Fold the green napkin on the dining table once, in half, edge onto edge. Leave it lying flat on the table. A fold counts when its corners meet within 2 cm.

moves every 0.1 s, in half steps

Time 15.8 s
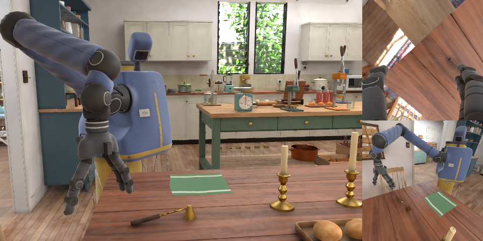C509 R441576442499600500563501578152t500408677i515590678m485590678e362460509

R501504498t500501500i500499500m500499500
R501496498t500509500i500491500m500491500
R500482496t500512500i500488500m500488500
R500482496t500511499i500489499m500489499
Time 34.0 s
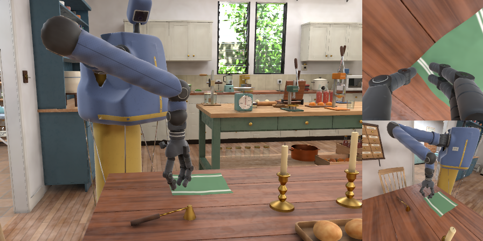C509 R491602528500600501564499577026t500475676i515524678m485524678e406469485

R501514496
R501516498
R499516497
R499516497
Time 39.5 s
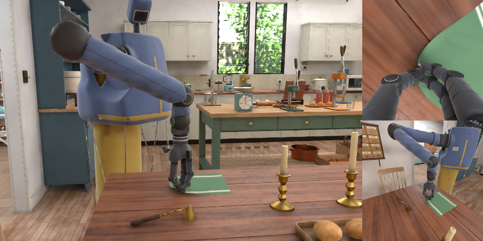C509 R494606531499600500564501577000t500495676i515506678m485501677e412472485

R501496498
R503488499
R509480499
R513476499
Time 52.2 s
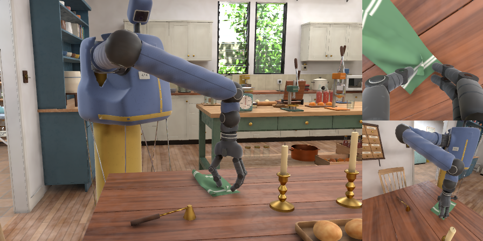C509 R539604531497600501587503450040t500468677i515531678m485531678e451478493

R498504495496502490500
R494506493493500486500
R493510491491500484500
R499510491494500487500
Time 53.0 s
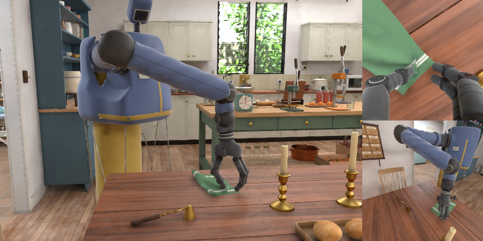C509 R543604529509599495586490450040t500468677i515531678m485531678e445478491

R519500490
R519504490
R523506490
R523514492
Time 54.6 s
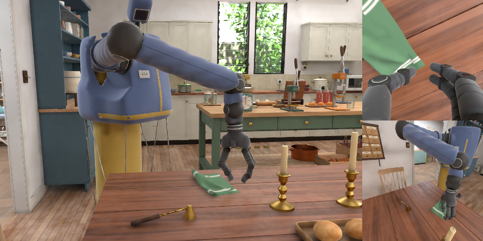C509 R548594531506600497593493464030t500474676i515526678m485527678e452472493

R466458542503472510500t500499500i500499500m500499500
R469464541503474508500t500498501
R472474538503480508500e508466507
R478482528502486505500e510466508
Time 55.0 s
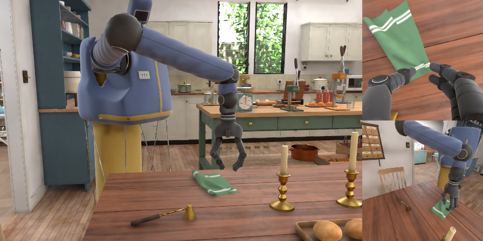C509 R542587540502600499598498481029t500473677i515525678m485526678e451465493

R484490518502490505500i500501500e513466510
R493496506
R499504502501498503500
hold
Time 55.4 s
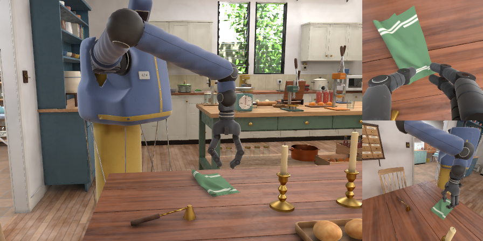C509 R540585542500600500599500485030t500473677i515526678m485526678e452462494

hold
R493504517501494496500
R486506542500486494500
R479510569502478490500
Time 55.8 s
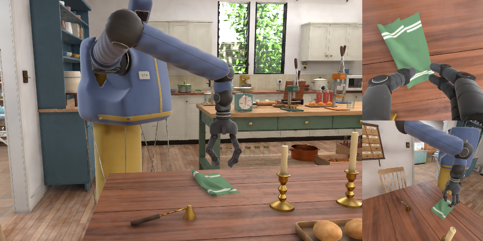C509 R538586548503600500600497492030t500473677i515526678m485526678e451462494

R474516588503472488500e499506497
R471520596501470486500e504510500
R471524596501470486500e512516503
R472524586503472486500e510520502
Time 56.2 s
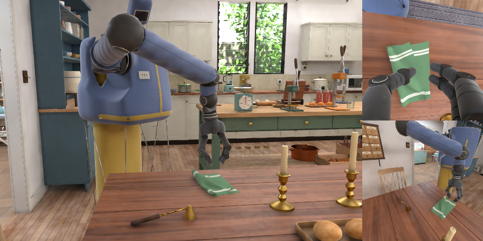C509 R533589567512599502599488511030t500473677i515526678m485526678e452466494

R477522575504476489500e512520503
R482520555503482493500
R489516534502488494500
R494508515
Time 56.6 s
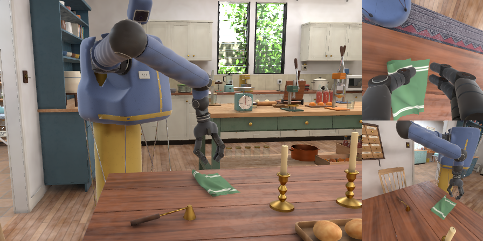C509 R529592581519598505595481526030t500473677i515526678m485526678e454470494

hold
hold
hold
R498528506
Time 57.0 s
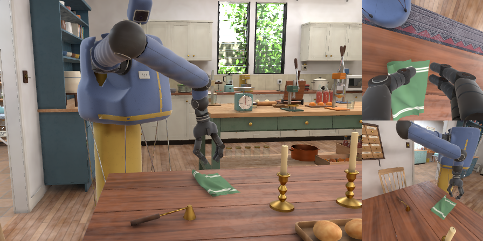C509 R529593581519598505595481526030t500473677i515526678m485526678e453471494

R497552514
R497556512500498500500e527530508
R497546507e522518509
R497526501e514510503
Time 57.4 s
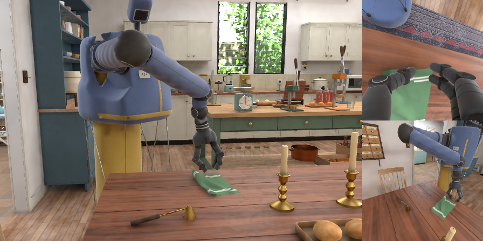C509 R528603584518598505595481527030t500473677i515526678m485526678e457477495

R498512499
hold
hold
hold
R501506498
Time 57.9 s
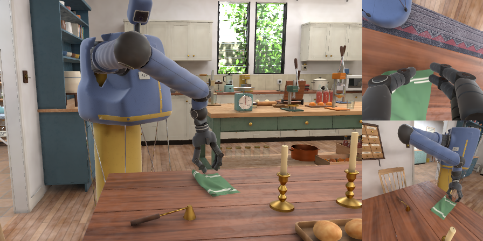C509 R528604584518598505594481527030t500473677i515526678m485526678e457479495

R499508497
R499510497
R501510498
R501510498
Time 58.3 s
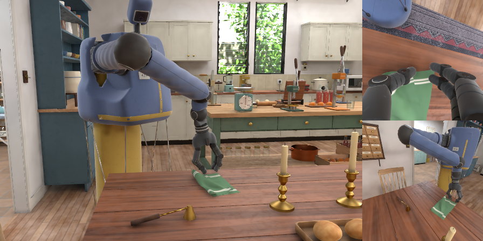C509 R528605584518598505594481527030t500473677i515526678m485526678e457480495

R501510498
R501504498
Rt500499500
hold
Rt500499500
hold
Rt500499500
hold
R499504497
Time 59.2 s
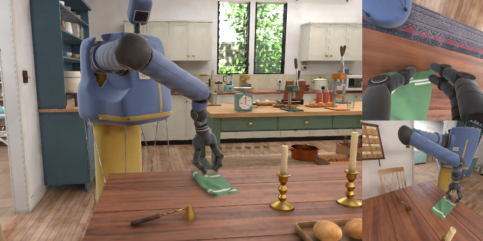C509 R528605584518598505595481527030t500473676i515526678m485526678e457480495

R498504495500502500500
hold
R501506498
R504506500t500499501
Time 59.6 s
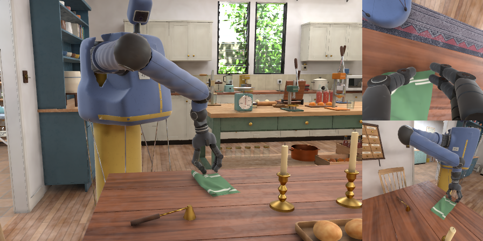C509 R528605584518598505595481526030t500473676i515526678m485526678e457480495

R511506500t500498501
R516504502
R518504503
R520504504501500498500
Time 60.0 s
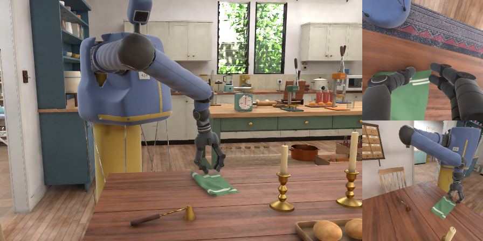C509 R531605585518598505595481526031t500472677i515526678m485526678e460480496

R520504504
R519504506
R516502504t500500501
R510502502
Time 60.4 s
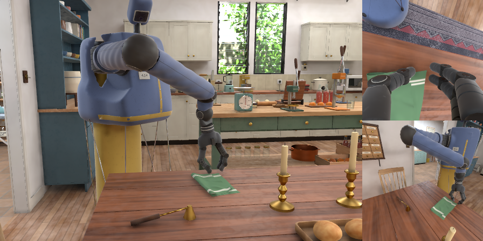C509 R534605586519598505595481526031t500472677i515526678m485526678e463480498

Rt500501500
hold
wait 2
R501506498
R503508499
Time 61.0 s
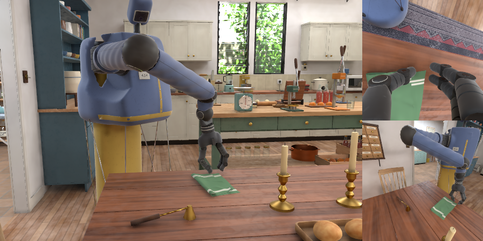C509 R535605586519598505595481526030t500473677i515526678m485526678e463481498

R507508498
R511506500
R518506503
R521504506
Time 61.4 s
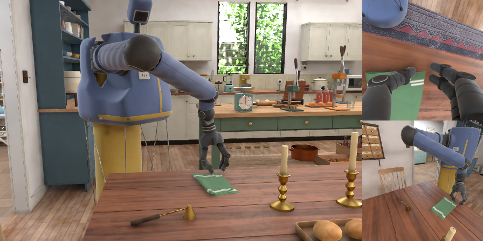C509 R537605587518598505595481526030t500473677i515526678m485526678e465481499

R519502506
R517502505t500499499
R516502504
R514502503
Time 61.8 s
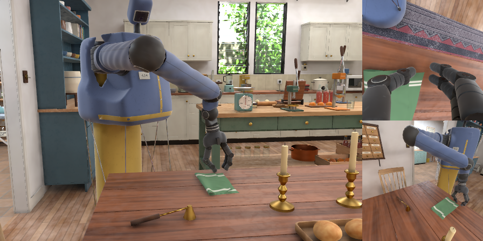C509 R541605588518598505595481526030t500473676i515526678m485526678e468481501

R512502503t500500501
R508504501
hold
R501504498
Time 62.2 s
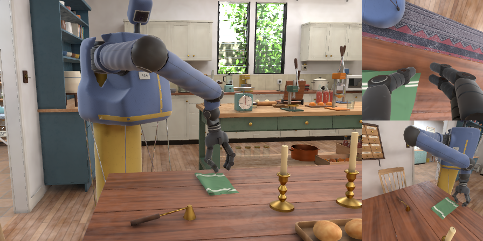C509 R542605589519598505595481526031t500472677i515526678m485526678e470481501

hold
hold
R501496498i500501500m500501500
R501488498500498500500
R500480494497486501500
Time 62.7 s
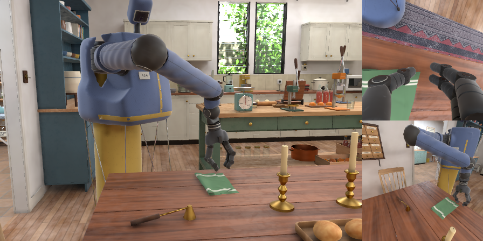C509 R542603589519598505594481528031t500473677i515526678m485526678e470480501

R501476487496472500500
R502470473493454502500
R502468458492440503500e490446498
R504472448492434503500e484444496
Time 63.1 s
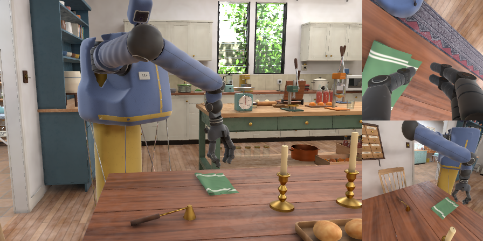C509 R543595583515599506577484562031t500473677i515527678m485527678e467472500

R504480441490434503500e484454496
R505486438490434503500e486460497
R505490438490434503500e491460501
R505494438490434503500
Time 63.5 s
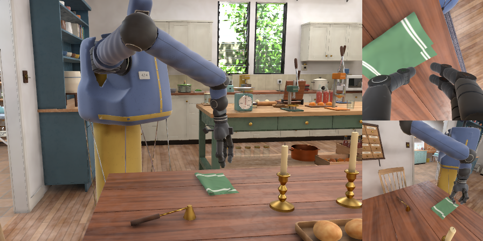C509 R544592570511599506537490592031t500473677i515527678m485527678e462464498

R504494435490432503500
R504498435490434504500
R504500435488432502500e503464508
R504504435488432502500e503462508
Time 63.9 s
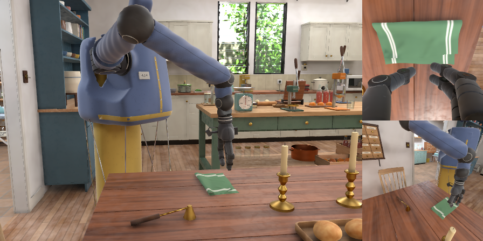C509 R544591556507600504486497599031t500473677i515527678m485527678e460458498

R504504435490434503500e503466508
R505506438490434503500e505470509
R503510439490434503500e507472509
R503512443490440503500e509474510
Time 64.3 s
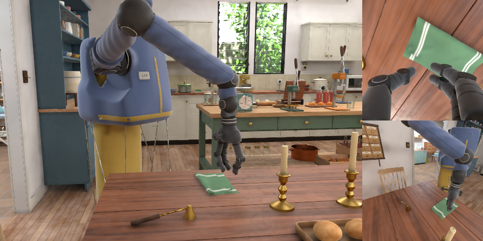C509 R545592543504600500440503580031t500473677i515527678m485527678e459452499

R504514452491448501500
R503514467493462502500
R502514479496474500500
R500512489
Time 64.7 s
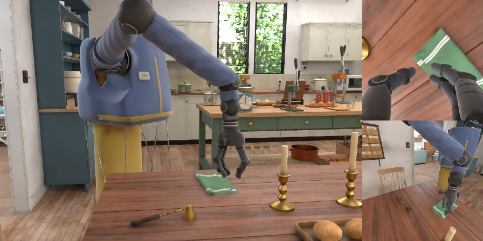C509 R546594536504600497421505561031t500473677i515527678m485527678e460451500

R500506496500496500500
hold
hold
R491522479499502497500t500498499i500501500m500501500e487516490
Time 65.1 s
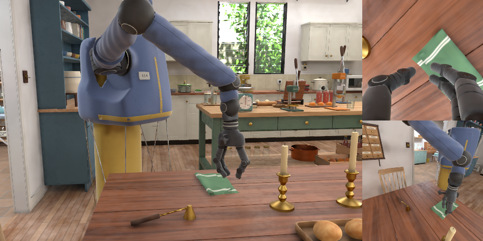C509 R546594536504600497421506561031t500473677i515527678m485527678e460451500

R482540463497502497500e467546476
R484548466498500495500e473550481
R492544482497500497500t500499500i500501500e492528493
R498528493
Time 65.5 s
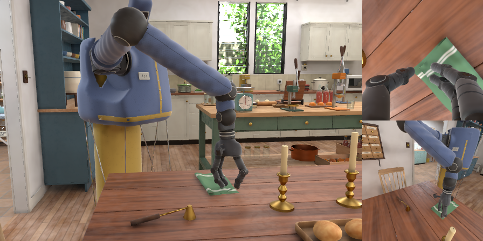C509 R543603530506600495421508561034t500471676i515528678m485527678e455460496

hold
hold
hold
hold
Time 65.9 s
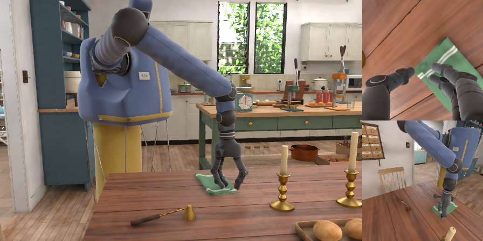C509 R543603530507600494422509561035t500470676i515528678m485528678e455461496

R500508496
R501510498
R501510498
R501510498
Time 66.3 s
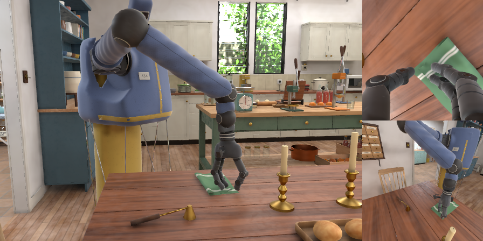C509 R543605530507600494422509561035t500470676i515528678m485528678e455461496

R499512497
R499512497
R499510497
R501510498
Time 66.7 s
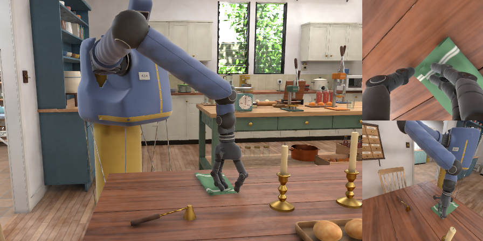C509 R543606530507600494422509561034t500470676i515528678m485527678e456462496

R501512498e497510497
R501504498m500501501e500496500
Ri500501501m500502501e505486504
R501504498m500502501
